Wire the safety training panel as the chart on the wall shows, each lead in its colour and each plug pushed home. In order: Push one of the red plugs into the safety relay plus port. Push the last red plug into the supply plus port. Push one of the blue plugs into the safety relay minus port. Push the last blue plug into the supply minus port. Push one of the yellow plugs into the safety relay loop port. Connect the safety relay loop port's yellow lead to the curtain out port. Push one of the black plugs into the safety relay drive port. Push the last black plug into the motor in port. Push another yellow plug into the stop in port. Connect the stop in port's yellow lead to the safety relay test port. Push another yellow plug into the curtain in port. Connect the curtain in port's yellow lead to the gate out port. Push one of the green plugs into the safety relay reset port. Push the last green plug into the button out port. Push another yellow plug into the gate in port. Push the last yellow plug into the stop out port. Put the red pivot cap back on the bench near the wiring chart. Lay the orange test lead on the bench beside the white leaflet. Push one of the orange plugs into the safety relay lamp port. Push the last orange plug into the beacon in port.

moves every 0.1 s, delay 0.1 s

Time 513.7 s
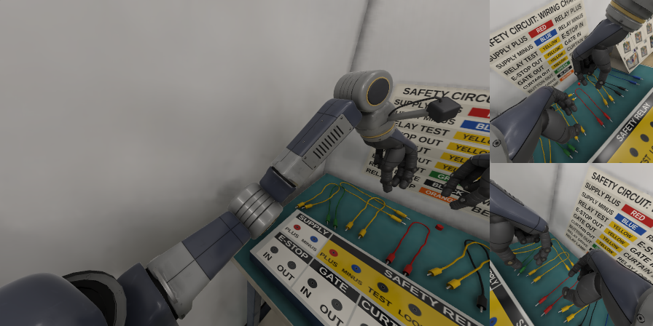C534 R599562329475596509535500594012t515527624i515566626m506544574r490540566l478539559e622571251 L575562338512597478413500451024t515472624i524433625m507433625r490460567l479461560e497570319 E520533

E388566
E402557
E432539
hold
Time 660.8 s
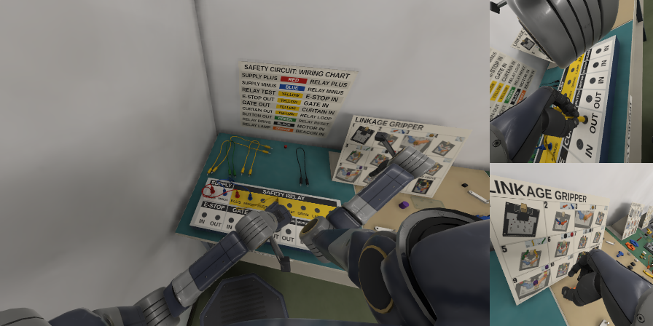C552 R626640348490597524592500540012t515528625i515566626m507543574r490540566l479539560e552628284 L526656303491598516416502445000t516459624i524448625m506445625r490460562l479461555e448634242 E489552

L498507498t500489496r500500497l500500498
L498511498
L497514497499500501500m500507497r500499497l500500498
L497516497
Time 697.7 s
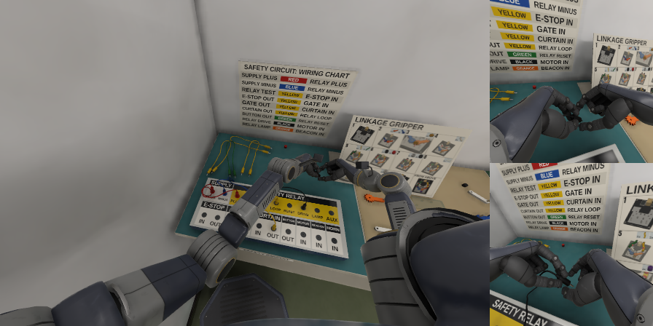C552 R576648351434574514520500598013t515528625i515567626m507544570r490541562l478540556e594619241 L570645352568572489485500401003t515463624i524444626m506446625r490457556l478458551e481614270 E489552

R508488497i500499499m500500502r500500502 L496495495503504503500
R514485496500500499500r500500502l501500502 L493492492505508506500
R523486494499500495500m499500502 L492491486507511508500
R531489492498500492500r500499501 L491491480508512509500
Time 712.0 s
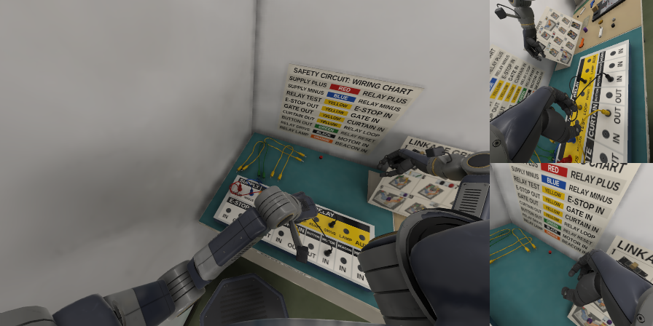C552 R625631345459591509520500598013t515527625i515566625m506544574r490540566l479540559e603611253 L541639303494598517405500468025t515473625i524433626m506433625r490460566l479461559e461629256 E489552

R499499499
hold
B497497500
B490487501
B481474502
B474464503
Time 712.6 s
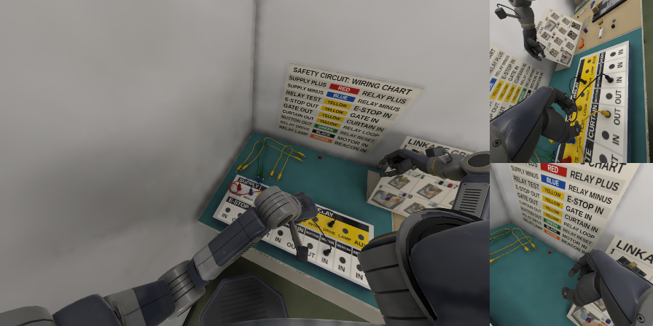C552 R626631344459591508520500598013t515527625i515566625m506544574r490540566l479540559e608611251 L542639303495599516405501468025t515473625i524433626m506433625r490460566l479461559e466629254 E489552

B471460503
B473463503
B479472502
B489485501
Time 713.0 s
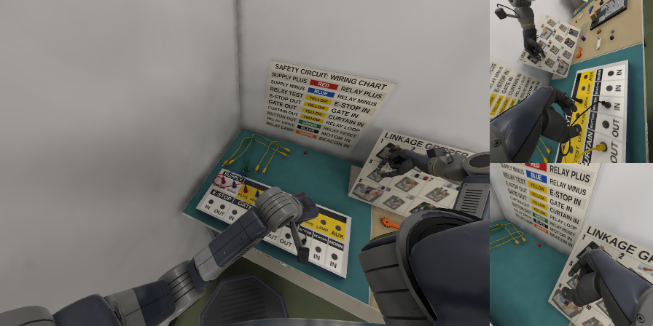C552 R624632345458590509520500598013t515527625i515566625m506544574r490540566l479540559e602611254 L540640303494598517405499468025t515473625i524433626m506433625r490460566l479461559e460629257 E489552

hold
hold
hold
hold
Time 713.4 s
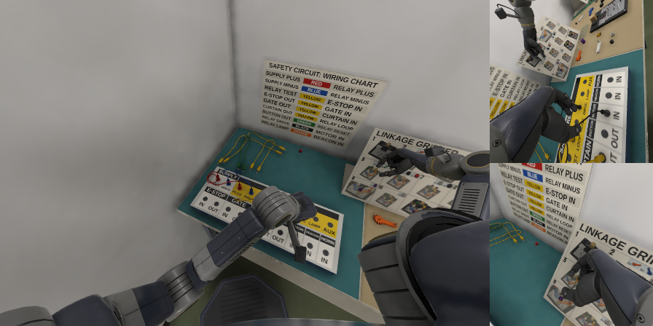C552 R624631345459591509520500598013t515527625i515566625m506544574r490540566l479540559e603612253 L540639303495598517405500468025t515473625i524433626m506433625r490460566l479461559e461630256 E489552

hold
hold
hold
hold
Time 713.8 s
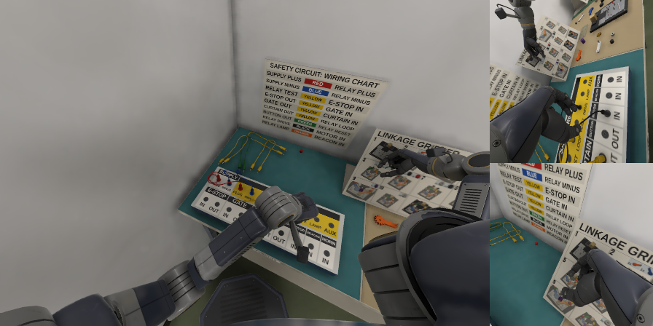C552 R625631345458591509520500598013t515527625i515566625m506544574r490540566l479540559e603611254 L541639303494598517405500468025t515473625i524433626m506433625r490460566l479461559e461629256 E489552

hold
hold
Re498502504
Re494506509
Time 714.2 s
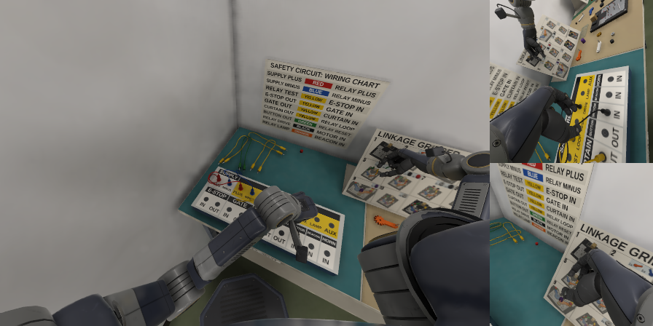C552 R625631345459591508520500598013t515527625i515566625m506544574r490540566l479540559e604611253 L541639303494598517405500468025t515473625i524433626m506433625r490460566l479461559e462629256 E489552

Re491509512
Re490509514
Re490507514
hold
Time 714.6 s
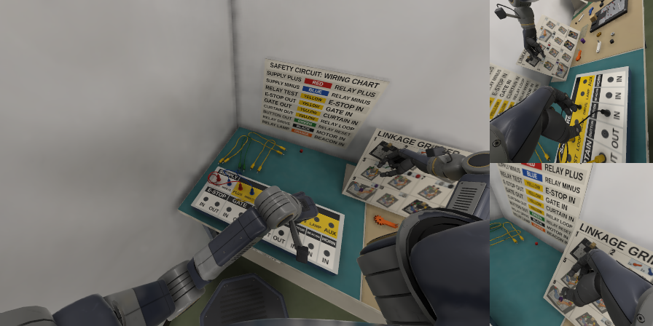C552 R625631345459591509520500598013t515527625i515566625m506544574r490540566l479540559e599615258 L541639303494598517405500468025t515473625i524433626m506433625r490460566l479461559e461629256 E489552

hold
hold
hold
hold
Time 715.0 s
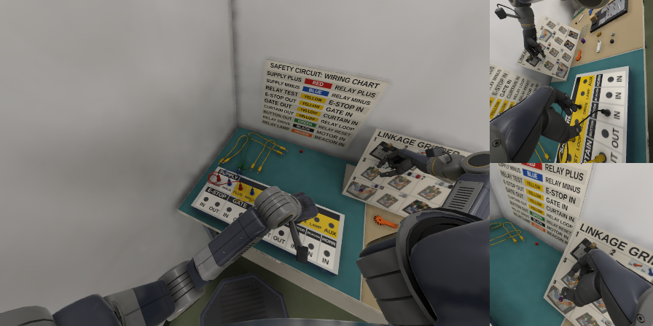C552 R625631345459591509520500598013t515527625i515566625m506544574r490540566l479540559e598616260 L541640303494598517405500468025t515473625i524433626m506433625r490460566l479461559e461629256 E489552

hold
B503504500
B511514500
B520527500
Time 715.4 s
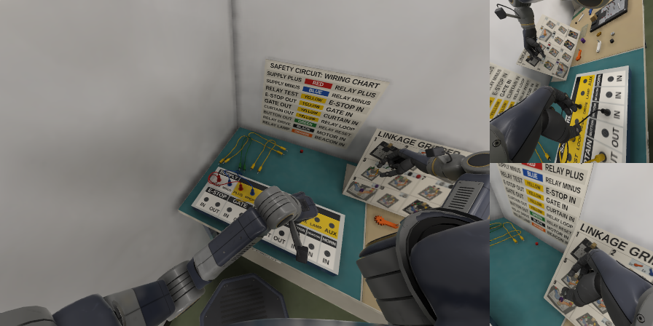C552 R624632345458591509520500598013t515527625i515566625m506544574r490540566l479540559e598616260 L540640303494598517405500468025t515473625i524433626m506433625r490460566l479461559e461629256 E489552

B527536500
B530539500
B528536500
B521528500
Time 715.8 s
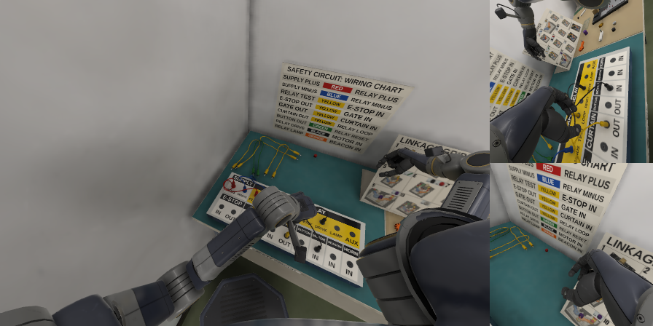C552 R625631345459591508520500598013t515527625i515566625m506544574r490540566l479540559e601616258 L540639303495598517405500468025t515473625i524433626m506433625r490460566l479461559e464630254 E489552

B511516500
hold
hold
hold
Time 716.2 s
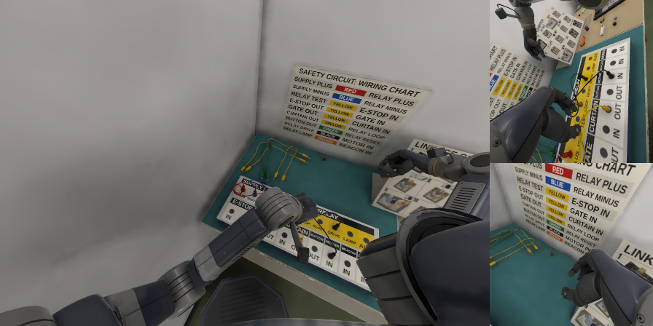C552 R626631344459591509520500598013t515527625i515566625m506544574r490540566l479540559e599616259 L541639302495598517405500468025t515473625i524433626m506433625r490460566l479461559e462629256 E489552

hold
hold
hold
hold
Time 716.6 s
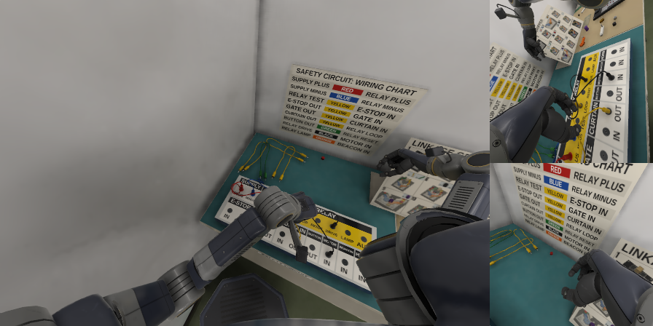C552 R625631345459591508520500598013t515527625i515566625m506544574r490540566l479540559e598616260 L541640303494598517405500468025t515473625i524433626m506433625r490460566l479461559e461629256 E489552

hold
hold
hold
R483497494e497504489 L483499506
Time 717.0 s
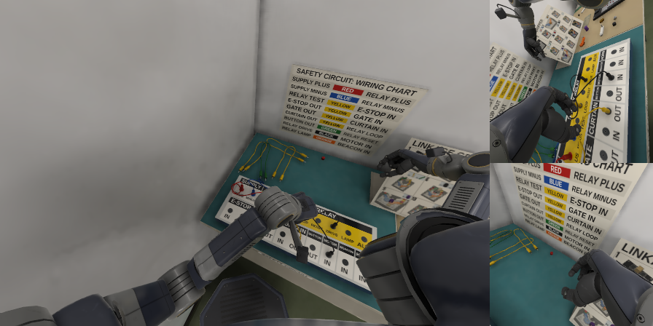C552 R625631345459591509520500598013t515527625i515566625m506544574r490540566l479540559e598616260 L541640303494598517405500468025t515473625i524433626m506433625r490460566l479461559e461629256 E489552

R466494488e493508478 L468498513
R456492484e490509472 L461498516
R452492482e491506470 L461498516
R451493481e487508474 L465500514
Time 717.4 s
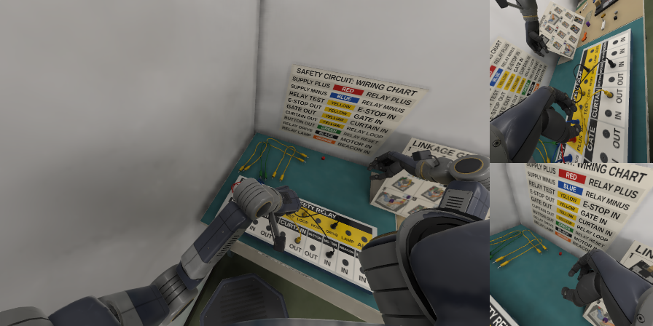C552 R608629339459591509520499598013t515527625i515566625m506544574r490540566l479540559e594620248 L526639310495598517405501468025t515473625i524433626m506433625r490460566l479461559e456631253 E489552

R452493482e480512484 L472502512
R452493482e474515491 L485501507
R451493482e471516494 L495500502
R450493482e468515496
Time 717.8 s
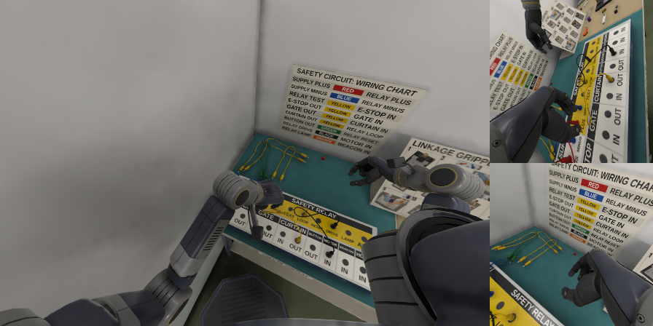C552 R586626331459591509520499598013t515527625i515566625m506544574r490540566l479540559e582626242 L518639314495598517405500468025t515473625i524433626m506433625r490460566l479461559e454632252 E489552

R451493482e466514499
R452493482e462514502
R453494482e458513505
R459494484e455510508
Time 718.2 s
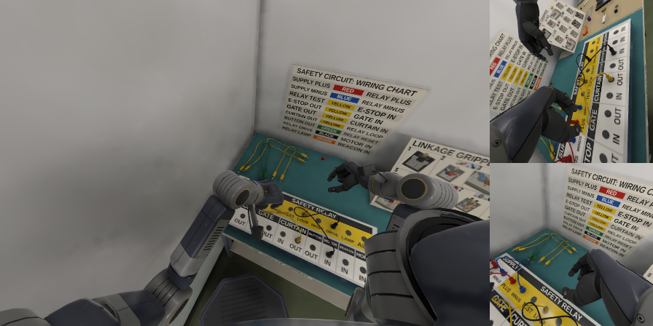C552 R567623325459591509520499598013t515527625i515566625m506544574r490540566l479540559e569631242 L518639314494598517405500468025t515473625i524433626m506433625r490460566l479461559e454632252 E489552

R467495487e453507513
R481497492e469503510
Re491500503
hold
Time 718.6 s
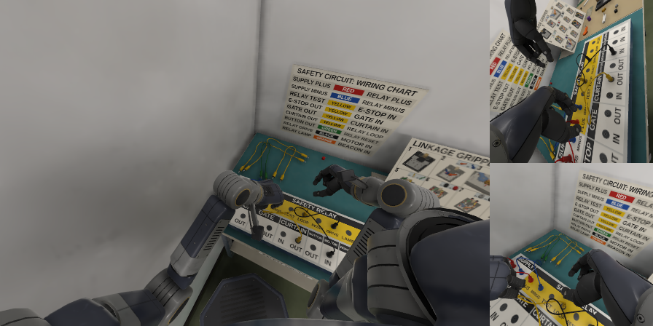C552 R556621320459591509520499598013t515527625i515566625m506544574r490540566l479540559e551635247 L519639314494598517405500468025t515473625i524433626m506433625r490460566l479461559e454632252 E489552

hold
R499500499
hold
hold
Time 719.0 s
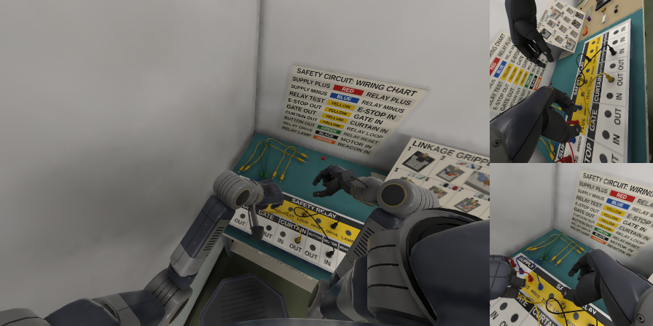C552 R556622320459591509520500598013t515527625i515566625m506544574r490540566l479540559e550635247 L518640314494598517405500468025t515473625i524433626m506433625r490460566l479461559e454632252 E489552

R499502501500501501500
R500506503499502502500
R501509507497503504500
R501513510496505505500
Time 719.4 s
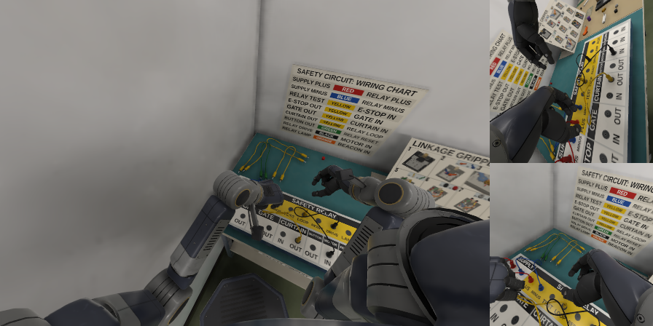C552 R556624322457590508522502598013t515527625i515566625m506544574r490540566l479540559e547635248 L518640314494598517405500468025t515473625i524433626m506433625r490460566l479461559e454632252 E489552

R501518513496506506500
R499522517495507507500e485500507
R497525520494508506500e487500508
R496527523494509506500e486500511
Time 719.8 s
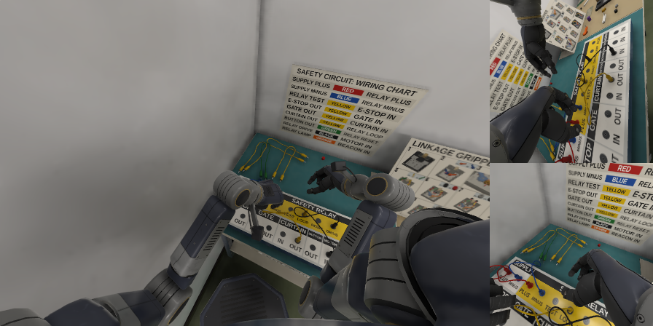C552 R556634330448585506532513594013t515527625i515566625m506544574r490540566l479540559e544635250 L518640314494598517405500468025t515473625i524433626m506433625r490460566l479461559e454632252 E489552

R494529526494508506500e486499513
R493530529494508504500e488498515
R492530531494508502500e490498518
R491529533495507501500e491498520
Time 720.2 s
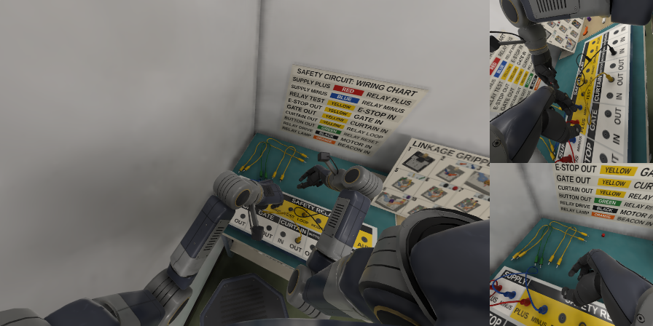C552 R553648343442581504541525587013t515527625i515566625m506544574r490540566l479540559e538634257 L518640314494598517405500468025t515473625i524433626m506433625r490460566l479461559e454632252 E489552

R492526535496506499500e494497522
R493523537496505496500e497496524
R496521538497505493500e500495525
R500517538498504491500e502495525
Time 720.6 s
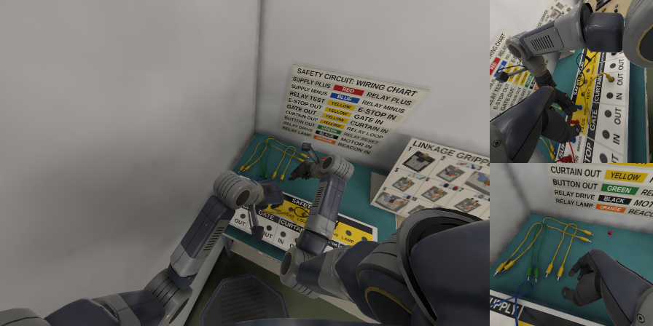C552 R550658358445583502548529583013t515527625i515566625m506544574r490540566l479540559e536633265 L518640314494598517405500468025t515473625i524433626m506433625r490460566l479461559e454632252 E489552

R504513537500503490500e505495525
R509510535500503488500e508494524
R513508532500502487500e511493523
R518505529501502486500e512493521
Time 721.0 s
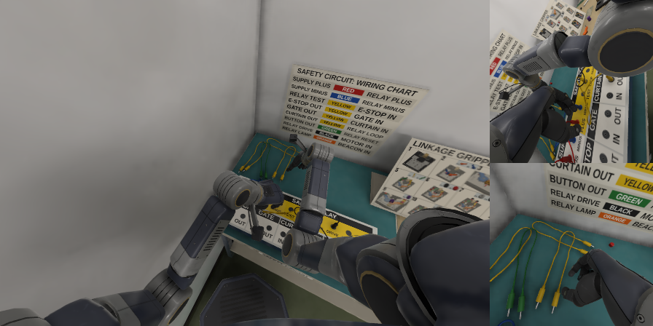C552 R555665376461592503556521580013t515527625i515566625m506544574r490540566l479540559e540629279 L518640314494598517405500468025t515473625i524433626m506433625r490460566l479461559e454632252 E489552

R521503526502502486500e513494518
R522502523502501486500e514494516
R522501518501500487500e513494514
R521500514501500489500e512494512
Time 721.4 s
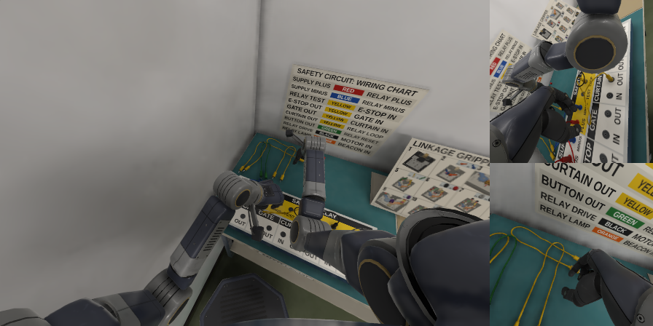C552 R565666387481598504560508579013t515527625i515566625m506544574r490540566l479540559e546626287 L518640313494598517405500468025t515473625i524433626m506433625r490460566l479461559e454632252 E489552

R518499511501500491500e511495509
R515499508501501493500e508496507
R510499504501501495500e505498505
R505499501501500497500
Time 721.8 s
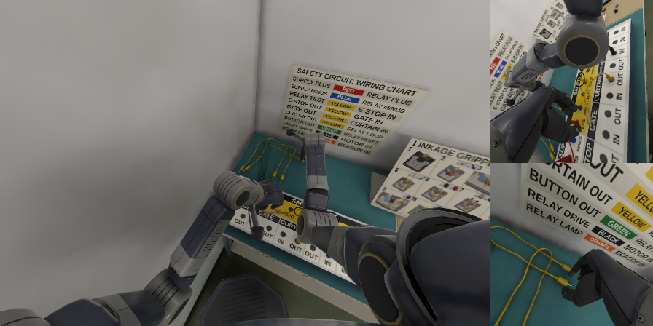C552 R573667391492600505561501579013t515527625i515566625m506544574r490540566l479540559e550625290 L518640313494598517405500468025t515473625i524433626m506433625r490460566l479461559e454632252 E489552

hold
R499499499
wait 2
R500512499500497500500t500501500i500499500
R501524498499495500500
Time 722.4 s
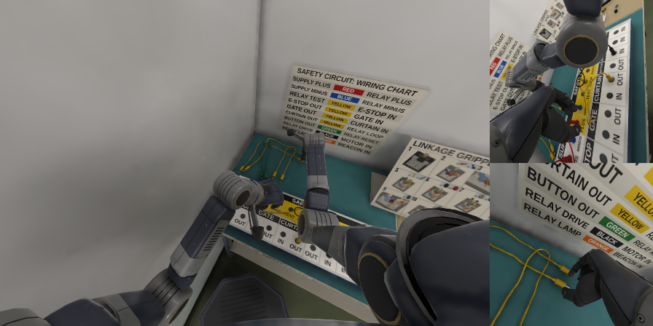C552 R573667392493600506561500579013t515527625i515566625m506544574r490540566l479540559e550625290 L518639313494598517405500468025t515473625i524433626m506433625r490460566l479461559e454632252 E489552

R501521498
R500511499t500505499i500497500
R499504499t500506499i500496500
R499504498
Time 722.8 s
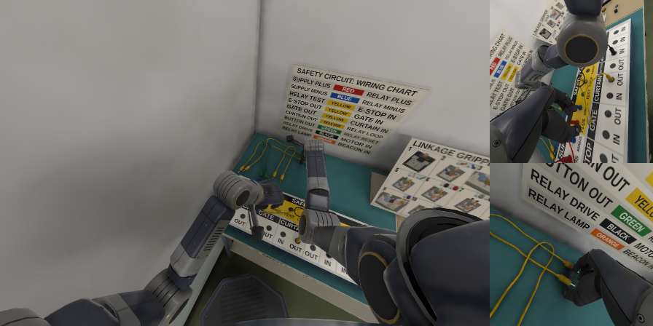C552 R574674392493600505557500582012t515527625i516565625m506544574r490540566l479540559e551625290 L518639314494598517405500468025t515473625i524433626m506433625r490460566l479461559e454632252 E489552

Rt500504500i500495500
Rt499503500i500495500
Ri500495500
Rt500503500i501494500
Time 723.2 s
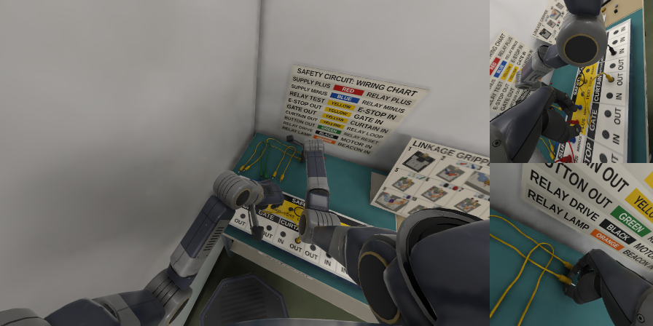C552 R574674393493600506558499582003t515534624i515562626m506544574r490540566l479540559e551625290 L518640314494598517405500468025t515473625i524433626m506433625r490460566l479461559e454632252 E489552

Rt500503500i501493499
Rt501500500i500496499
Rt501503499i501493498
Rt501508497i502489496m501500497r500500497l500500497
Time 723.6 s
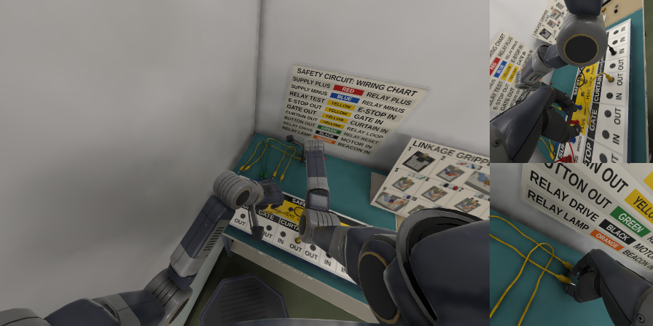C552 R574674393493600506558499582002t515535624i516560626m506544574r490540566l479540559e551625290 L518639314494598517405500468025t515473625i524433626m506433625r490460566l479461559e454632252 E489552

Ri502490497
R499503496t500509498m500500497r500500497
R501496496m500500497r500500497l501501498
R505488494m500500497l501501498 L500499499499499499500
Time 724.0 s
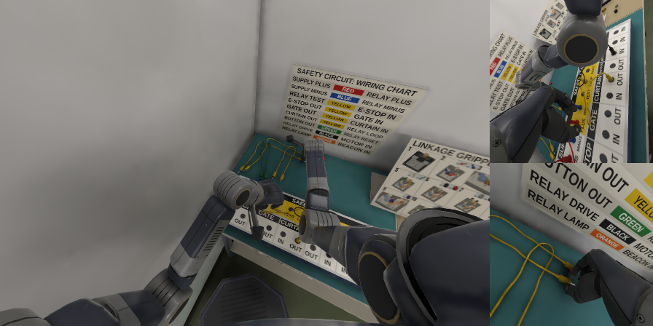C552 R574674392493600505557500582001t515536624i516559626m506544571r490540562l479540557e551625290 L518639314494598517405500468025t515473625i524433626m506433625r490460566l479461559e454632252 E489552

R516482491m500500497r500500497l500501498 L502498499496495496500
R526483485 L506498500492491493500
R532488479t501509497m500500497r500501497l500500498 L515497501490489491500
R534493475 L524494502490488491500
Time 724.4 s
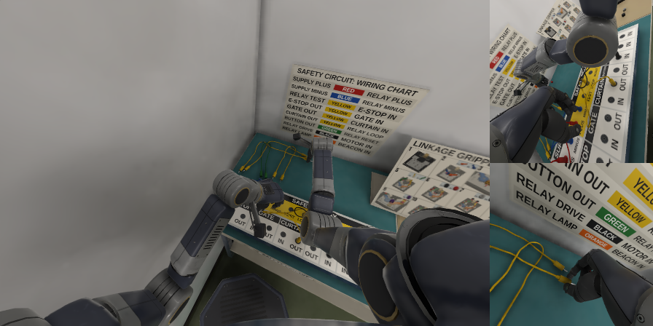C552 R581668388493600505558500582001t515536625i516558626m506544568r490540560l479541554e552626288 L520639313499600510408503461025t515473625i524433626m506433625r490460566l479461559e454632252 E489552

R532494473m500500497l500501498 L534493503490488491500
R529494470501499501500t501508497m500500497r499501498l500501498 L542492503491489491500
R527493466503498505500 L545491502491490491500
R525491463506497510500 L546490502492490491500
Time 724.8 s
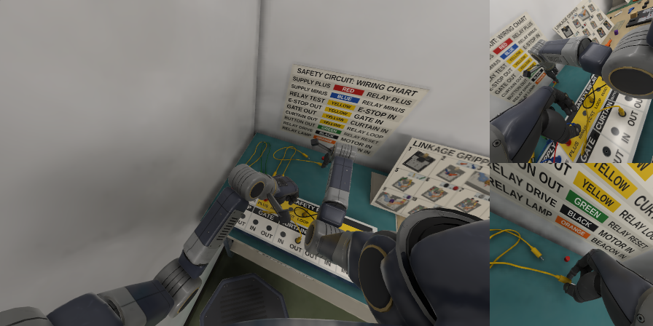C552 R595666377492600505557500582001t515536624i516559626m506545564r490541557l478542552e555629281 L535637315512599495417507444025t515473625i524433626m506433625r490460566l479461559e460629258 E489552

R521489461507497512500m500501499r500502499 L547490502492490492500
R516488460507496512500 L548491502492490492500
R512487459506496512500 L548491503492490492500
R508486459506497512500 L547491503492490492500
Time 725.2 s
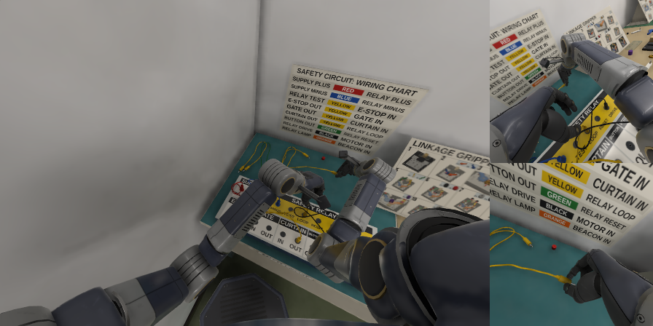C552 R605661358473595515552501585001t515536624i516558626m507545562r490543556l478542551e556632271 L560632316527595483429508430025t515473625i524433626m506433625r490460566l479461559e473621265 E489552

R503486459506497511500 L545491503492489491500
R500485458506497511500 L542492502491489491500
R497484459506497511500 L535494501491489491500
R494484460505496511500 L527496501491488490500
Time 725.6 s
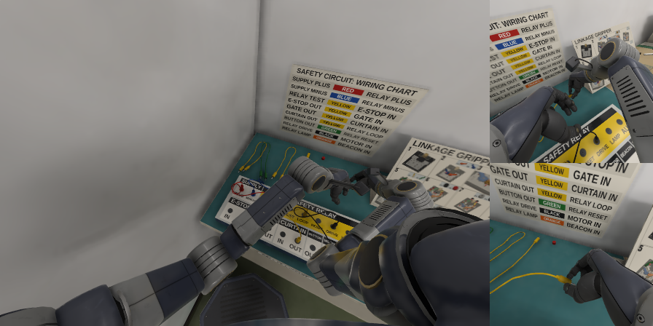C552 R606655342459589522549501587001t515536624i516558626m507545562r490543556l478542551e555633266 L578629317540589476441506420025t515473625i524433626m506433625r490460566l479461559e482616267 E489552

R491484461505496511500 L517499501491488490500
R489484462505497511500 L508501501491489491500
R488486466505497510500t502509497 L502501499495493494500
R489489473504497508500
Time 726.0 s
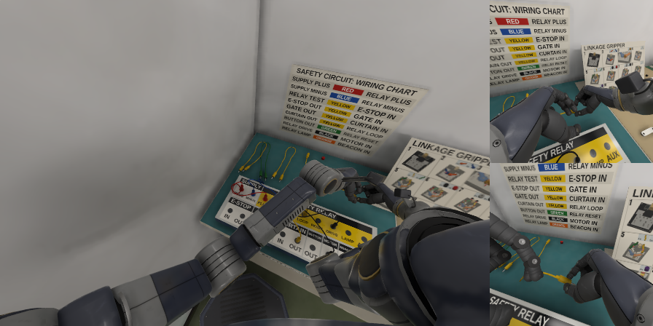C552 R602648325445579527544500590001t515536624i516558626m507545562r490543556l478542551e553634262 L588628318556578473456500410025t515473625i524433626m506433625r490460566l479461559e485614265 E489552

R493494485502498505500
L499500500500500500500
hold
hold
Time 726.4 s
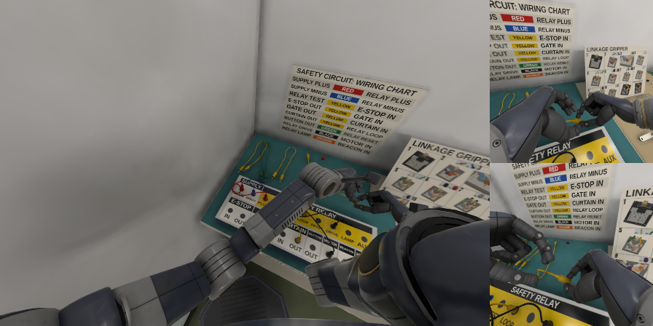C552 R599645318439574528542500591001t516536624i516558626m507545562r490543556l478542551e552635261 L588628318559576473458500409025t515473625i524433626m506433625r490460566l479461559e485615265 E489552

R499499499500500501500 L499499498
hold
L499499497
R499499499
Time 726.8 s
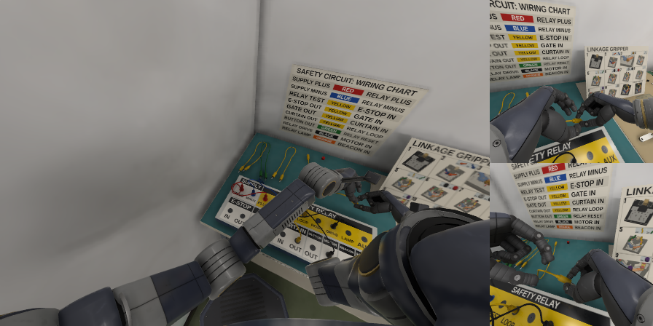C552 R599645318438573528542500591001t516536624i516558626m507545562r490543556l478542551e553634261 L588628318559576473458500409025t515473625i524433626m506433625r490460566l479461559e485615265 E489552

hold
hold
L502505504500500499500
L504511508499499498500
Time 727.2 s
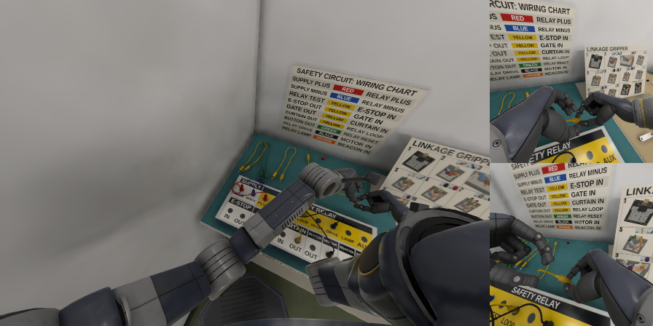C552 R599645318438573528542500591001t516536624i516558626m507545562r490543556l478542551e552634261 L588628318559576473458500409025t515473625i524433626m506433625r490460566l479461559e485615265 E489552

L504514508
L504515504499500498500
L504517500
L504518497
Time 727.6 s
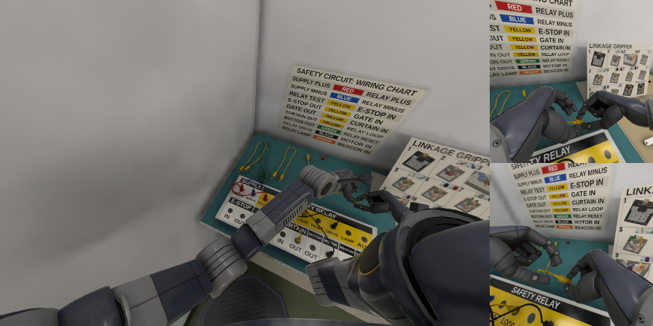C552 R599645318438573528542500591001t516536624i516558626m507545562r490543556l478542551e552634261 L591635321561574472458499409025t515473625i524433626m506433625r490460566l479461559e486614266 E489552

L504515496
L504512496t500494500i500505500m500504500
L504507496i500506500m500505500
L502503497t500494500i500506500m500505500
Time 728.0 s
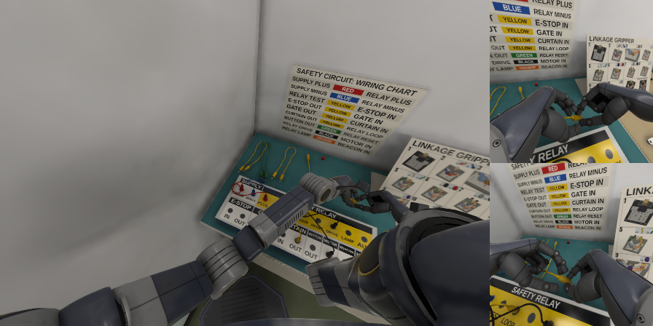C552 R599645318438573528542500591001t516536624i516558626m507545562r490543556l478542551e552634261 L593642320561574472458500409020t515470625i524436626m506435625r490460566l479461559e487614265 E489552

Lt500494500i500506500m500505500
Lt500494500i500506500m500505500
Lt500494500i500507500m500505500
Lt500498499i500501499m500506499
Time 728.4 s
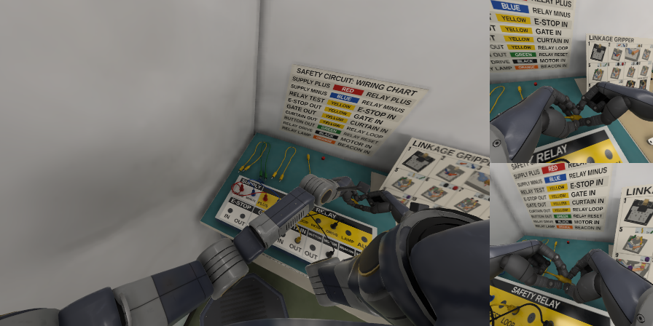C552 R599645318438573528542500591001t515536624i516558626m507545562r490543556l478542551e552634261 L593642320561574472458500409007t515464625i524443627m506441626r490460566l479461559e487613265 E489552

Lt501491497i499506498m500505498r500500499
L500500498t501483495i498510497m500508497r500500497l500500498
hold
Lt501484495r500500497l501500497
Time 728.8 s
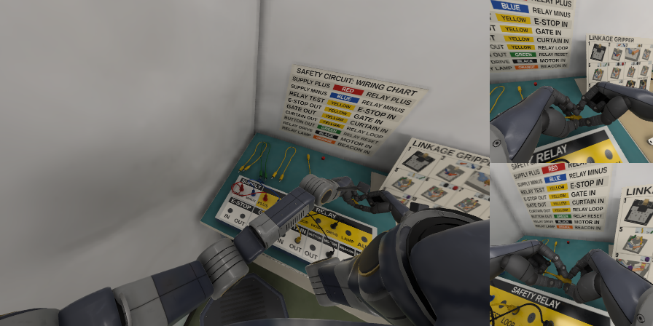C552 R599645318438573528542500591001t515535624i516558626m507545562r490543556l478542551e552634261 L593642320561574472458500409004t515462625i525444626m507443626r490460564l479461558e487613265 E489552

Lt502483494m499508496r500500497
Lt501484494r500500497l501499498
Rt502507498i501493498 Lr500500497l500500498
Rt501503499i500497499 Lr500500497l500500498
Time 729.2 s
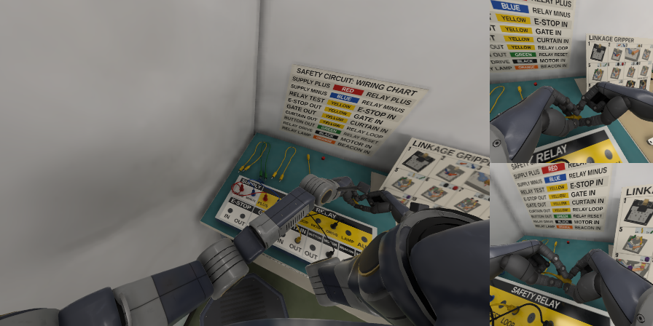C552 R599645318438573528542500591001t515535624i516558626m507545562r490543556l478542551e552634261 L593642320561574472458500409003t515462625i525445626m506443626r490460561l479460555e487613265 E489552

Rt500499500i500501500
Rt500498500i500502500 Lr500499497l500499498
Rt500497500i500503500
Rt500496500i499504500
